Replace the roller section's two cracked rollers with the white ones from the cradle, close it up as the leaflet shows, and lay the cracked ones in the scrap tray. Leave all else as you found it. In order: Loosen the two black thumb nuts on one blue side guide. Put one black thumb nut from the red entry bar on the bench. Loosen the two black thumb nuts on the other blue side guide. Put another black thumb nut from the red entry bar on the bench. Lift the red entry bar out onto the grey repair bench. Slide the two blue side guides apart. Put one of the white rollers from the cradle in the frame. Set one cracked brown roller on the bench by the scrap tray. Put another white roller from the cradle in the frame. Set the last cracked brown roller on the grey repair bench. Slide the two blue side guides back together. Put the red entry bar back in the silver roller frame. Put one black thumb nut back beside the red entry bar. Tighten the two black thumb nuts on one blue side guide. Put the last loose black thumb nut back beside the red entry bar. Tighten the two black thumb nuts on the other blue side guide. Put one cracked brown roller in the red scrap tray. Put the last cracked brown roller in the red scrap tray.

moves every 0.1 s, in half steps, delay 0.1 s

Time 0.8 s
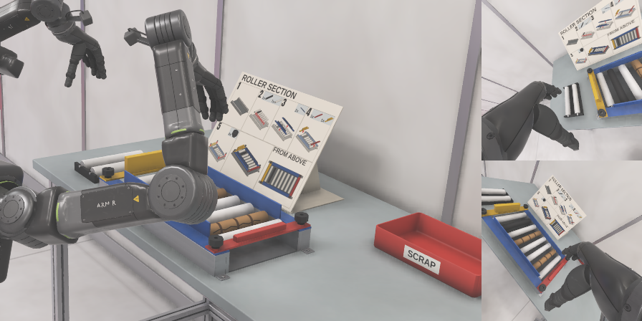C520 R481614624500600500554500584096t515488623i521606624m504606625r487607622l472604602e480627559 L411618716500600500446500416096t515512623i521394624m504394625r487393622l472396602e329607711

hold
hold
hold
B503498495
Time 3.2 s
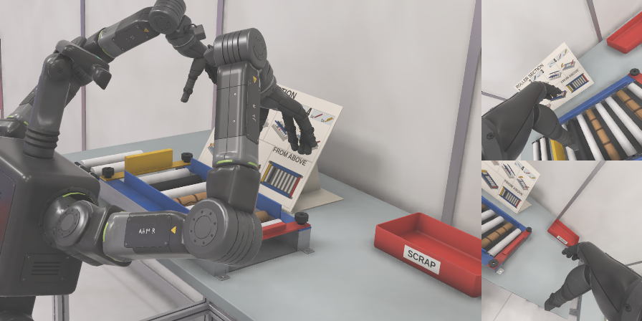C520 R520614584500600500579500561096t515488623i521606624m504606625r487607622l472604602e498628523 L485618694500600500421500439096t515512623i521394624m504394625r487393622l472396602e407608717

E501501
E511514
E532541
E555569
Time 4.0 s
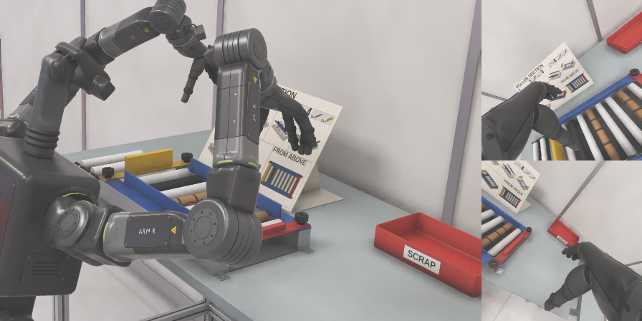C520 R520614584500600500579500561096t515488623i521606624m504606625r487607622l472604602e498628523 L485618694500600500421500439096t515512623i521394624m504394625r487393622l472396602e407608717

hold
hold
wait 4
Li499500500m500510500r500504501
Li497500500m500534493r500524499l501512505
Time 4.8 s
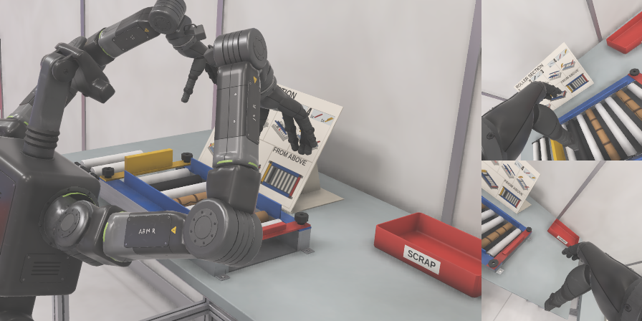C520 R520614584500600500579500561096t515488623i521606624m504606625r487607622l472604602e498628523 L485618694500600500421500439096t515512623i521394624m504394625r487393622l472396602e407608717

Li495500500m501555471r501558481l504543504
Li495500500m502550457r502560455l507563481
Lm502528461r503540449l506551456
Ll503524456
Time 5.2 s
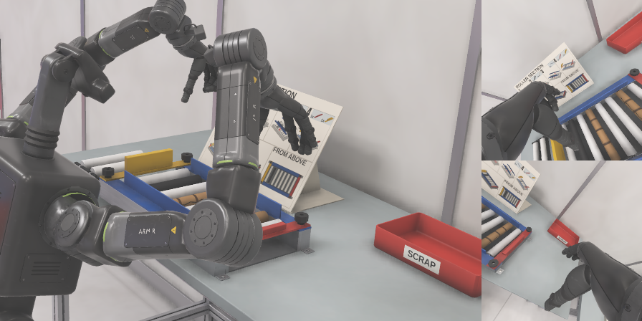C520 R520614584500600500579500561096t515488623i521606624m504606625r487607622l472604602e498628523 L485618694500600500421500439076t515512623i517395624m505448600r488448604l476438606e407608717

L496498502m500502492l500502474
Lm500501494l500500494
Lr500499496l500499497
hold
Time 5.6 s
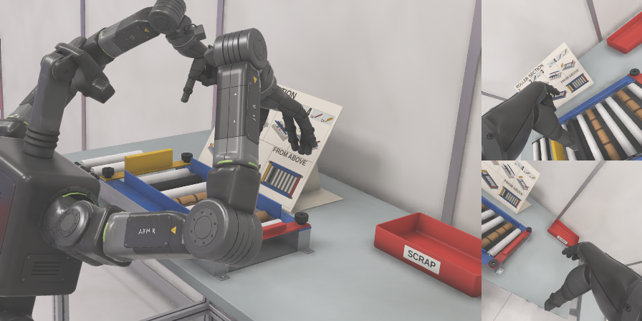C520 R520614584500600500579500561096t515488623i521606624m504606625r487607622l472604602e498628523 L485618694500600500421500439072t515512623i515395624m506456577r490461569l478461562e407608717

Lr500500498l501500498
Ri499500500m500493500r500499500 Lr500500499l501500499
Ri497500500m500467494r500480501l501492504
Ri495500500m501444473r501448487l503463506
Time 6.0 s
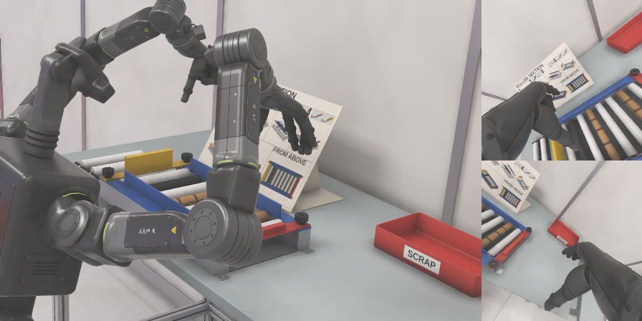C520 R520614584500600500579500561096t515488623i521606624m504605625r487607622l472604602e498628523 L485618694500600500421500439072t515512623i515395624m506457574r490460566l479461560e407608717

Ri495500500m502448456r502437457l507439486
Rm502471460r502456447l507445457
Rm501491477r502484459l505472452
Rr501498486l501496471
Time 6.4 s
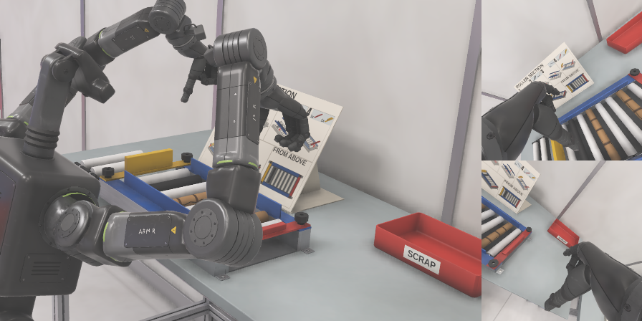C520 R520614584500600500580500561072t515488623i516605624m506545585r489541585l478543590e498628523 L485618694500600500421500439072t515512623i515395624m506457574r490460566l479461560e407608717

Rm500499494r500500498l500501491
Rr500500498l500500498
Rm500500497r500501496l500500498
hold
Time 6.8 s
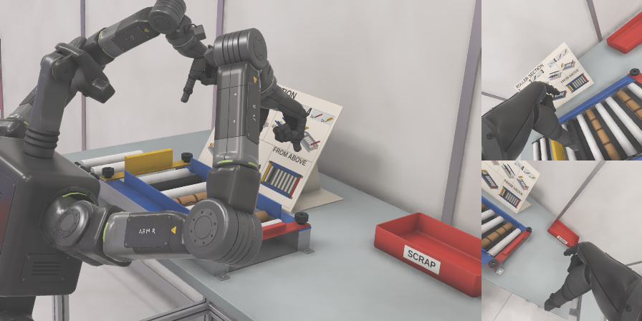C520 R520614584500600500579500561072t515488623i515605624m506543575r490540569l479539561e498628523 L485618694500600500421500439072t515512623i515395624m506457574r490460566l479461560e407608717

L497498498
L495500496497502500500
L496504492494502501500
L496510489490504503500e499500502
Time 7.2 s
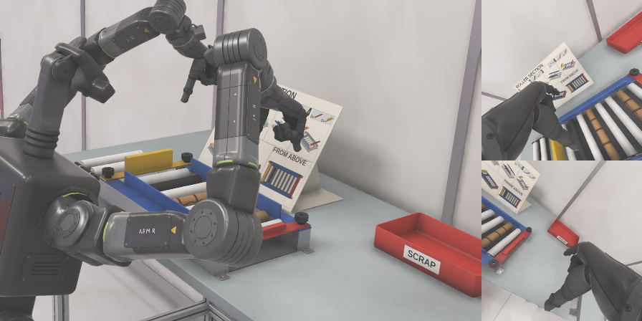C520 R520614584500600500579500561072t515488623i515605624m506543574r490540566l479539559e498628523 L485619694500600499421500439072t515512623i515395624m506457574r490460566l479461560e407608717

L495514484489506504500e499500502
L496516479485506506500e499502502
L495520474481508505500e499504504
L493522469477508507500e496504505
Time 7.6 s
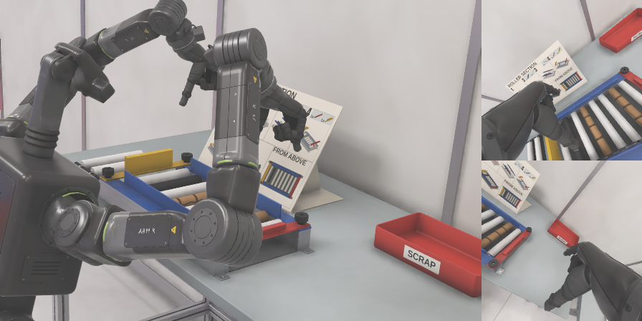C520 R520614584500600500579500561072t515488623i515605624m506543574r490540566l479539559e498628523 L485621690497600492419493442072t515512623i515395624m506457574r490460566l479461560e406608718

L490522464474510508500e495504506
L486524459470508510500e498506506
L484522455467508510500e497506508
L482522451463508512500e497508508
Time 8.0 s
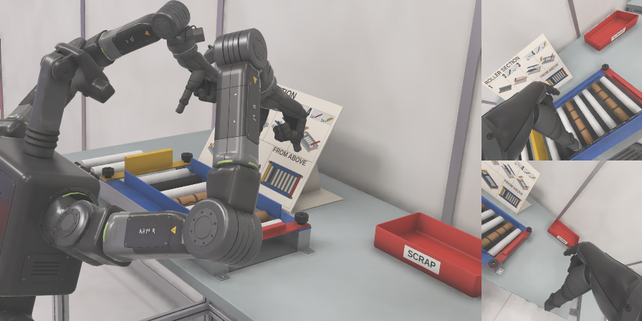C520 R520614584500600500579500561072t515488623i515605624m506543574r490540566l479539559e498628523 L484626683491597476416480449072t515512623i515395624m506457574r490460566l479461560e406609719

L480518447459508514500e495510509
L480514444453508514500e495508509
L478506440451506515500e494510511
L475500440447504517500e494510511
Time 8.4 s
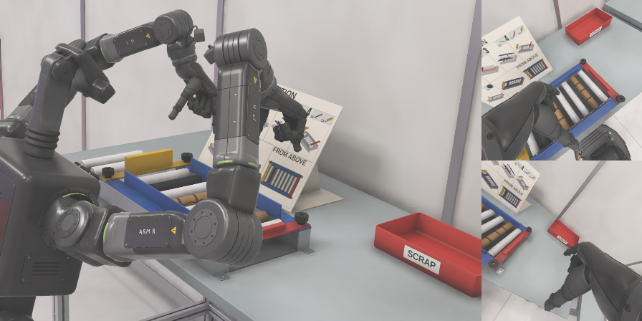C520 R520614584500600500579500561072t515488623i515605624m506543574r490540566l479539559e498628523 L480630672481586452417460462072t515512623i515395624m506457574r490460566l479461560e404610721

L474492439445500518500e491510511
L477482442441498520500e491510511
L477472444439496523500e491510511
L480462451435494525500e490512513
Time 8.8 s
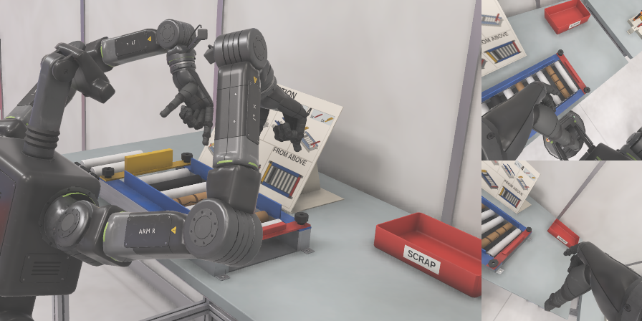C520 R520614584500600500579500561072t515488623i515605624m506543574r490540566l479539559e498628523 L475628659471560426423439481072t515512623i515395624m506457574r490460566l479461560e403612723

L485452458434490527500e490512513
L493444467431488530500e490514513
L500436480430484532500e492516514
L509430492426482536500e493514512
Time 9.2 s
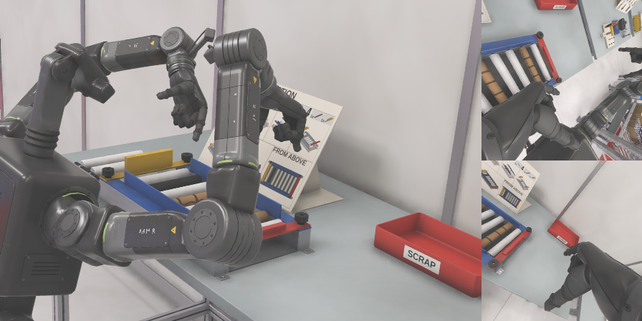C520 R520614584500600500579500561072t515488623i515605624m506543574r490540566l479539559e498628523 L473618649469517407436424507072t515512623i515395624m506457574r490460566l479461560e401614725

L523420503421476543500e495518514
L546410516413470557500e503524512
L572404531403464577500e512536514
L592412551392466596500e516544515
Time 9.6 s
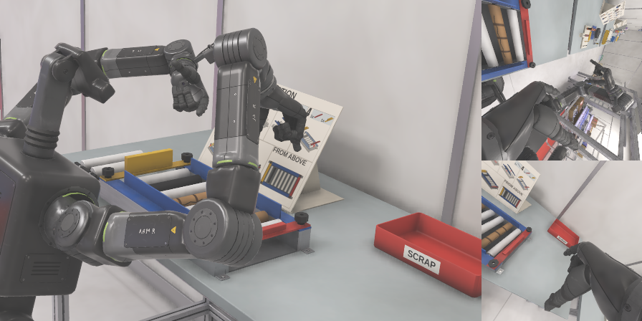C520 R520614584500600500579500561072t515488623i515605624m506543574r490540566l479539559e498628523 L478601649487461409456420540072t515512623i515395624m506457574r490460566l479461560e399617728

L603432572386472609500
L606462592383480615500
L595488606386484609500
L567498613399480588500
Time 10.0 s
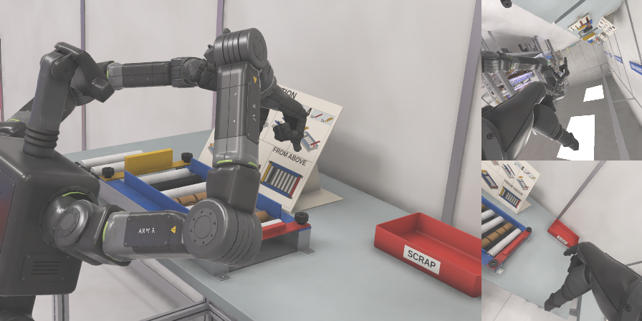C520 R520614584500600500579500561072t515488623i515605624m506543574r490540566l479539559e497628523 L500586663546422458492449586072t515512623i515395624m506457574r490460566l479461560e402626730

L531496610422472568500
L502498605442470556500
L484506596451472550500
L475522584455476551500e461528521
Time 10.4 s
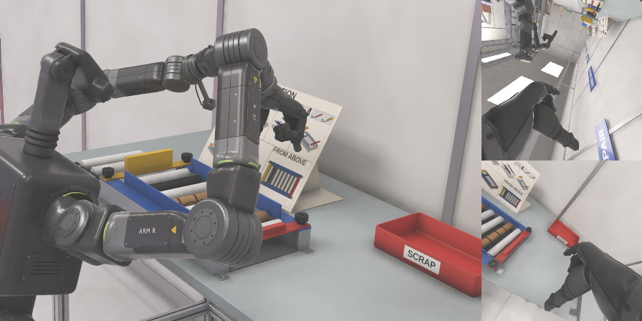C520 R520614584500600500579500561072t515488623i515605624m506543574r490540566l479539559e497628523 L512587686585447509490500599072t515512623i515395624m506457574r490460566l479461560e398633734

L466538573461480553500e461524518
L460552565465482559500e455514516
L450572565465484564500e446506514
L440590567465482569500
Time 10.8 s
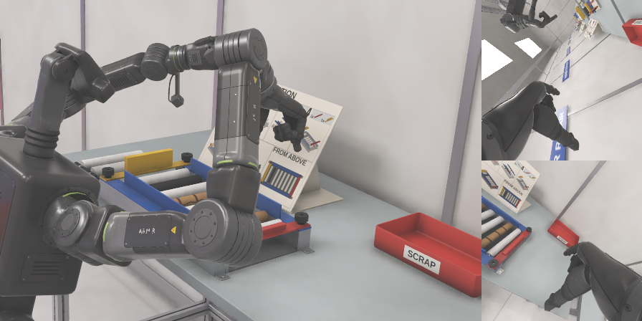C520 R520614584500600500579500561072t515488623i515605624m506543574r490540566l479539559e498628523 L507595702594486531472520594072t515512623i515395624m506457574r490460566l479461560e390637738

L427602565465482571500
L416606556465484571500
L406600543463486570500e434494504
L396590530466490567500e436492501
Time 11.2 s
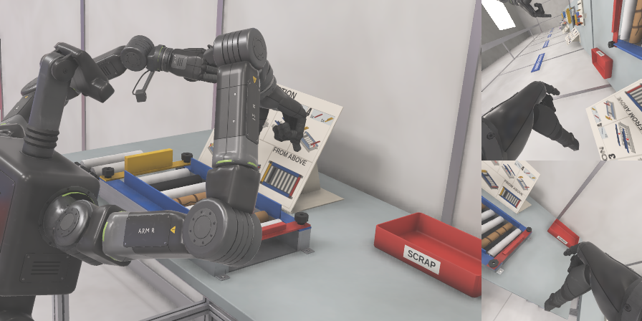C520 R520614584500600500579500561072t515488623i515605624m506543574r490540566l479539559e498628523 L494617715584537539451523584072t515512623i515395624m506457574r490460566l479461560e377638741

L388580517468492564500e440494499
L385572507469494560500e446500498
L387560499472496556500e448502498
L388550494472498552500e454502497
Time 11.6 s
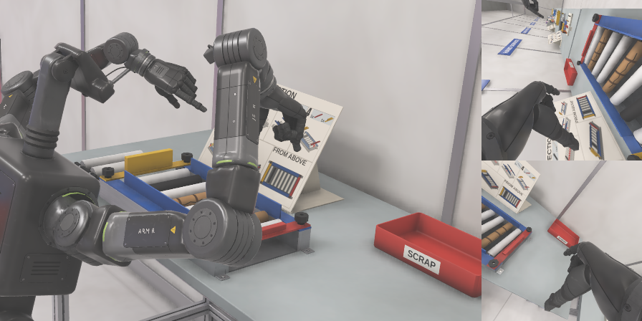C520 R520614584500600500579500561072t515488623i515605624m506543574r490540566l479539559e498628523 L472635719558576530438517577072t515512623i515395624m506457574r490460566l479461560e365637741

L392540490476500547500e460504497
L397530489477502543500e461504495
Re497498498 L406522488481504538500e466502494
L414518487483504535500e469504494
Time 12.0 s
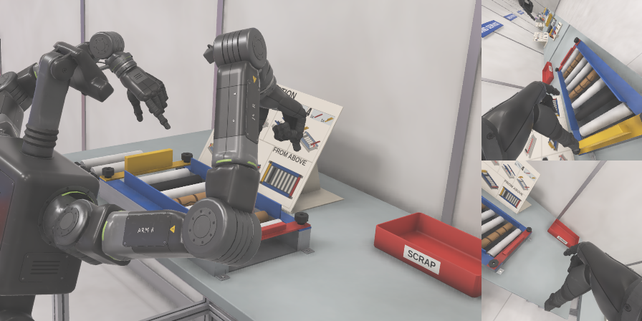C520 R520614585500600500579500561072t515488623i515605624m506543574r490540566l479539559e497627523 L450644717530594516434509574072t515512623i515395624m506457574r490460566l479461560e355638740

L423514486486504532500e474506495
L433508489488504526500e479500494
L442504490488504521500
L452502490492504517500
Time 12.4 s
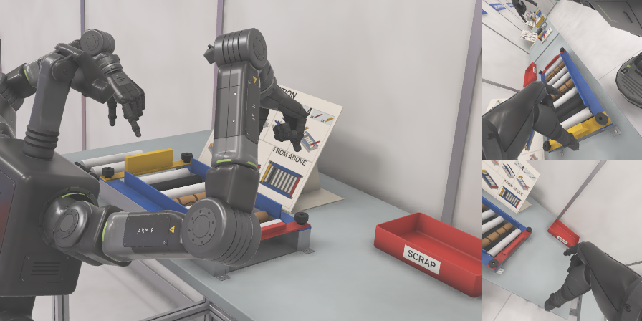C520 R520614585500600500579500561072t515488623i515605624m506543574r490540566l479539559e497628523 L434648714510599506435503576072t515512623i515395624m506457574r490460566l479461560e349639739

L463502492493504512500
L475500496495504509500
L486500499
hold
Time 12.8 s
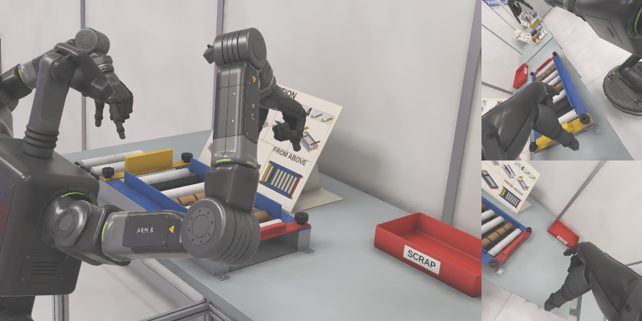C520 R520614585500600500579500561072t515488623i515605624m506543574r490540566l479539559e497627523 L426648713501600500437500577072t515512623i515395624m506457574r490460566l479461560e347640738

L497498498
hold
hold
hold
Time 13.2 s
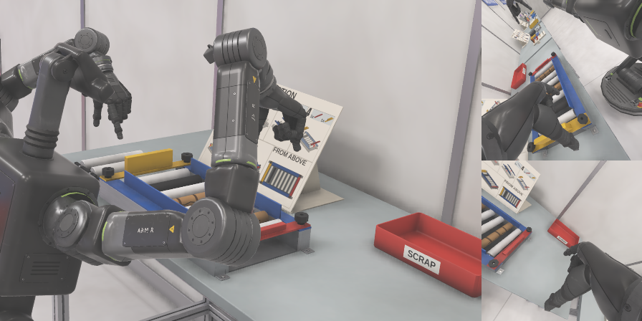C520 R520614585500600500579500561072t515488623i515605624m506543574r490540566l479539559e497627523 L425648713500600500437500578072t515512623i515395624m506457574r490460566l479461560e347640738

hold
hold
hold
L497496498
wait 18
R491512508500488500500t500505502i500490502 L498520499499500502500t500495502i500511502
R482528519500474500500t500510502i500484502 L498546499t500490502i500516502
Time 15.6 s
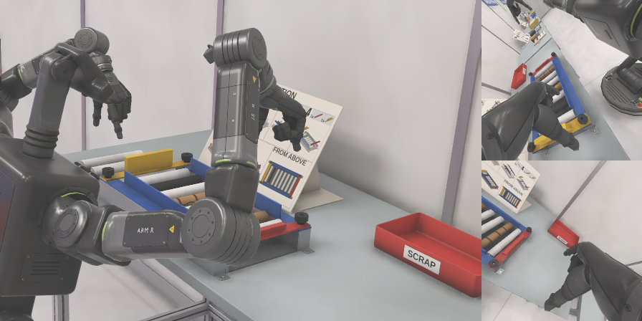C520 R520614585500600500579500561072t515488623i515605624m506543574r490540566l479539559e497627523 L425648712500600500437500578072t515512623i515395624m506457574r490460566l479461560e347640738

R478540528500464500500t500511501i500484501 L497578500t500489501i500516501
R477542530500460500500t500512500i500488500 L497592500t500488500i500511500
R475544529500458500500t500510500i500489500 L497594500t500490500i500511500
R475544529500460500500t500511500i500488500 L497580498t500489500i500512500
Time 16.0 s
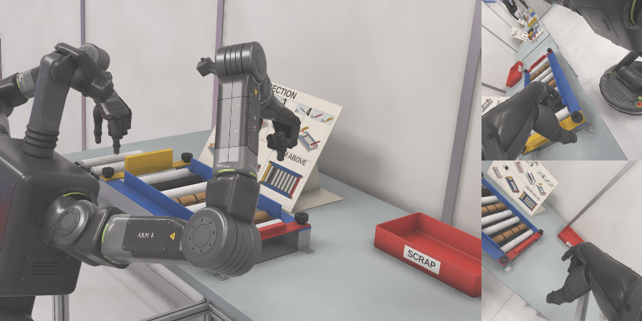C520 R517621589500600500565500576051t515500625i515588625m506543574r490540566l479539559e498632521 L425661713499600500437500578051t515500625i515412625m506457574r490460566l479461560e343645738

R474546530502460501500t500512500i500494500 L497562498t500488500
R476546532502460501500t500510500i500495500 L498542499t500490500
R477544530502458501500t500499500i500499500 L498522499t500501500i500501500
R477544530501458498500t500501500i500493499m500500499r500500499 Lt500499499i500506499m500500499l500500499
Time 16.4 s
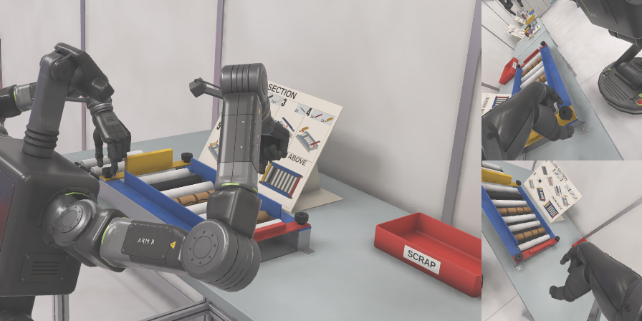C520 R512630596500600500542500591033t515513625i515578626m506543574r490540566l479539559e498637519 L425675713499600500437500578032t515487625i515424625m506457574r490460566l479461560e339649737

R475544529501460498500i500499500m500501500r499500500 Li500501500m500499500l499500500
R475546529500460500500t500504500m500501500r500500501 Lt500496500l500500501
R477546530502460501500t500505500m500500501r500500501 Lt500499500i500499500m500500501l500500501
R477546530502458501500t500503500i500497500 Lt500494500i500506499m500500499l501500499
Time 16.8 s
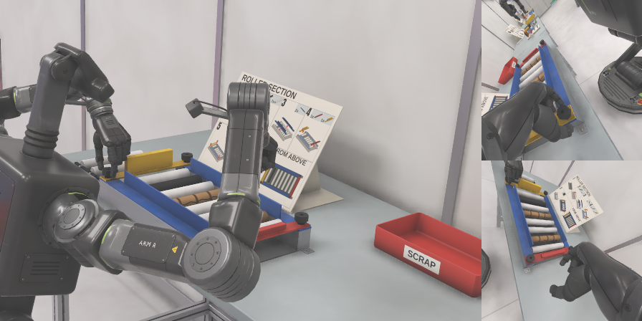C520 R508639602500600500516500599031t515514625i515575625m506544574r490540566l479539559e498640519 L425676712500600500437500578030t515486624i515426625m506456574r490460566l478461560e339649736

R477544530500460500500t500508499i500491499m500499498r500500498l500500499 Lt500498500i500499500m500500501l500500499
R477544530500460500500t500502500i500498500m500500499r500500499l501500500 Lt500496500i500502500m501500500
R476544532500460500500i500503500l500500501 Lt500499500i500496500m500500501
R474544530502458501500m500500501r500500501l500500501 Li500498500
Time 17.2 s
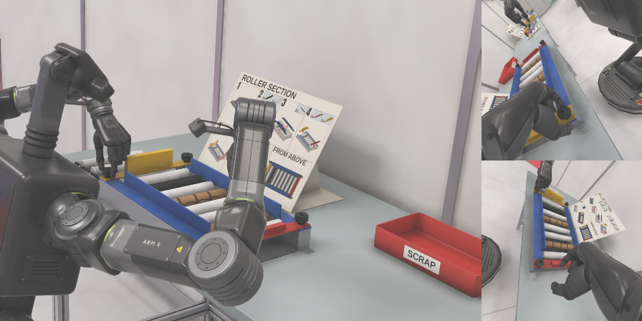C520 R504648608500600500488500599021t515520624i515570625m506543573r490540565l479539559e500642521 L425676712500600500437500578026t515482624i515426625m506456574r490460566l479461559e339649736

R476544532500458500500m500500501e514498518 Ll500500501
R477546530500460500500
R477546530500460500500
R476550527500462500500
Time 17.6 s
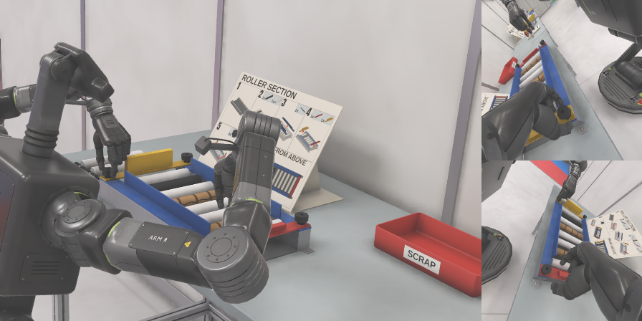C520 R499657614500600500461500592026t515519625i515575625m506543574r490540566l478539560e503642524 L425676712500600500437500578026t516481624i515425625m506456574r490460566l478461560e338649736

R483560522500470500500
R487570513502482501500
R495564504503492500500
R498548499
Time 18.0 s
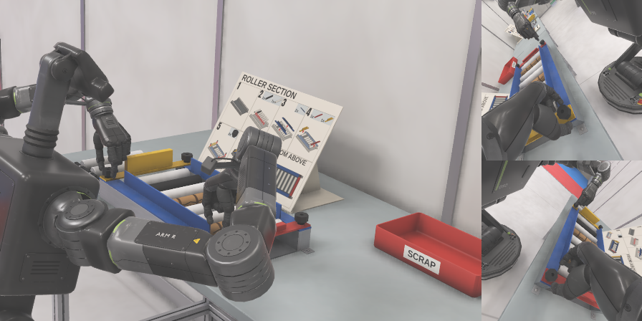C520 R496669619500600499443500582026t515519625i515575625m506543574r490540566l478539560e506644528 L425676713500600500437500578026t516481624i515425625m506456574r490460566l478461560e338649736

R500524497
hold
hold
hold
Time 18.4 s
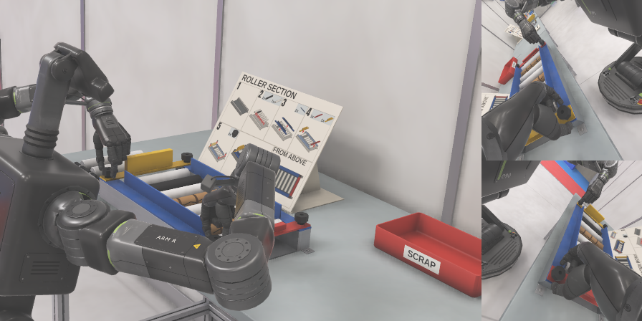C520 R496676619500600500442500582026t515519625i515575625m506543574r490540566l478539560e505646527 L425676713500600500437500578026t516481624i515425625m506456574r490460566l478461560e338649736

hold
hold
R498496499
hold
R498496499
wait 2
R500498470 L496498525
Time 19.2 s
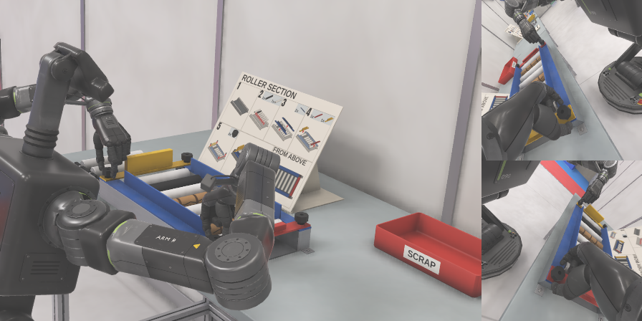C520 R496675619500600500442500582026t515519625i515575625m506543574r490540566l478539560e505646527 L425676713500600500437500578026t516481624i515425625m506456574r490460566l478461560e338649736

R503500444 L494498551
R504500440 L490498555
R506500454i500495500 L487498540i500505500
R515498471i500490500 L482498524i501509500
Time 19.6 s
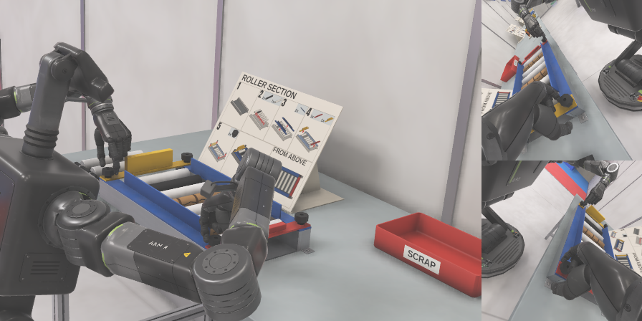C520 R496675611500600501442499582030t515519625i515583626m506543574r490540566l478539560e501648520 L424676720500600499437500578030t516481624i514417625m506456574r490460566l478461560e338649736

R523498487i500489499 L475498509i502511500
R528498504i499491499 L471498492i502510499
R529498518 L469498478i502509499
R525498530e522486527 L473500464i502503500
